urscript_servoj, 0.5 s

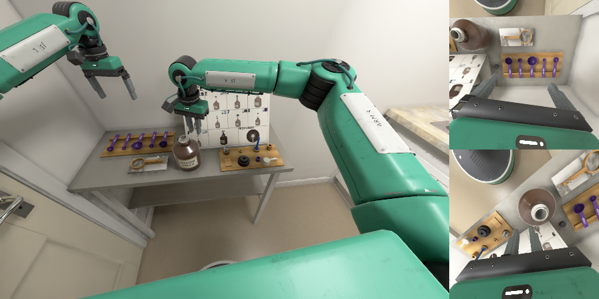R joints 101 14 -93 85 -80 90 -79, 603 18 187, 0 0 -100, 50 87 0, 22. L joints 105 33 -87 65 -83 105 -162, 720 278 293, 0 0 -100, 26 97 0, 110. Torso joints 637. Camera 136 -13 549, 68 -12 -72, -18 -98 0
servoj([1.7652, 0.2416, -1.6285, 1.4811, -1.3888, 1.5748, -1.3861]) # right
rq_move(205) # right
servoj([1.8270, 0.5840, -1.5174, 1.1375, -1.4556, 1.8318, -2.8289]) # left
rq_move(0) # left
set_torso([0.637])

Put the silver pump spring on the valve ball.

servoj([1.7234, 0.4237, -1.6500, 1.5769, -1.4372, 1.5498, -1.4751]) # right
rq_move(181) # right
